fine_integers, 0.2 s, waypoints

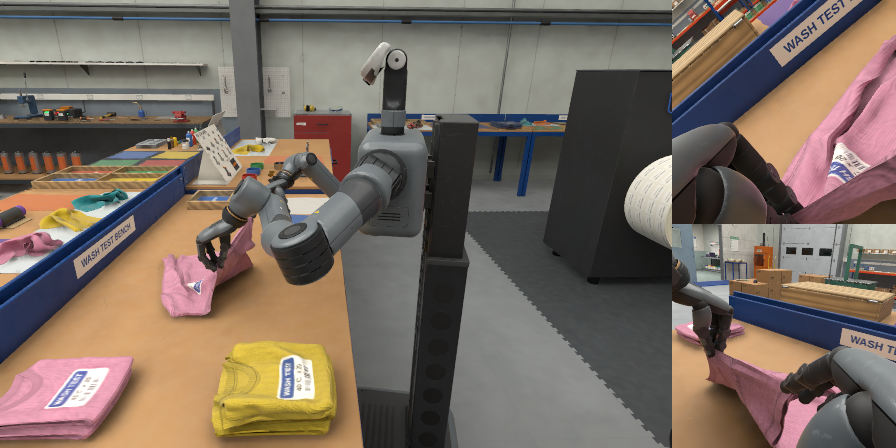R 424 -75 171, -18 56 -81, 84 51 17, 96, tips 17 -13 122, 29 105 124, 6 109 124, -18 106 121. L 488 197 129, 0 -1 -100, -98 -18 0, 0, tips 16 -38 125, 24 -52 125, 6 -52 126, -13 -47 121. Base. Camera 29 1125 606, 14 -93 -35, -99 -15 1
42383,-7523,17130,-12239,-23238,-6023,9600,1671,-1281,12176,2892,10468,12394,560,10911,12423,-1794,10649,12115,48777,19701,12944,24073,-20134,77,0,1578,-3820,12450,2391,-5215,12545,560,-5227,12564,-1259,-4730,12088,0,0,0

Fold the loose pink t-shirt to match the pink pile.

42482,-8135,17555,-12431,-23186,-6081,9600,1744,-1279,12217,2937,10620,12306,560,10475,12534,-1772,10639,12102,48811,20006,12823,24134,-20113,-2,0,2151,-7565,10593,2185,-2848,11422,560,-3998,11877,-1294,-4721,12089,1,1,1
